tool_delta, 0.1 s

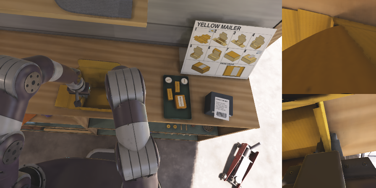R -26 825 276, 4 100 0, 100 -4 -5, 14. L -230 819 308, 0 100 1, 100 0 -4, 6. Base. Camera 844, 8 93 37, 100 -8 0

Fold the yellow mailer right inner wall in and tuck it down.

R499500506499500500496 L500500501500500500494
